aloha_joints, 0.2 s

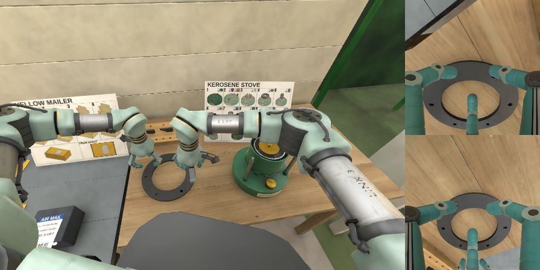R joints 83 -6 -98 85 -126 99 103, 423 125 100, 0 -1 -100, -76 65 0, 50, tips 0 -35 141, 28 16 138, -28 16 138. L joints 82 56 -106 103 -124 82 45, 460 330 45, 0 0 -100, 94 34 0, 54, tips 0 37 142, 30 -17 139, -29 -17 139. Torso joints 403. Base. Camera 106 20 639, 68 14 -72, 20 -98 0
[1.434, 0.975, -1.850, 1.793, -2.157, 1.436, 0.792, 0.38, 0.000, 0.037, 0.142, 0.030, -0.017, 0.139, -0.029, -0.017, 0.139, 1.456, -0.097, -1.718, 1.492, -2.202, 1.721, 1.789, 0.35, 0.000, -0.035, 0.141, 0.028, 0.016, 0.138, -0.028, 0.016, 0.138, 0.403, 0.000, 0.000, 0.000]

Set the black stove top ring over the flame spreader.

[1.435, 0.974, -1.850, 1.793, -2.157, 1.437, 0.793, 0.41, 0.000, 0.037, 0.139, 0.033, -0.019, 0.139, -0.032, -0.019, 0.139, 1.371, -0.116, -1.758, 1.423, -2.249, 1.650, 1.791, 0.32, 0.000, -0.037, 0.139, 0.033, 0.019, 0.139, -0.033, 0.019, 0.139, 0.403, 0.000, 0.000, 0.000]
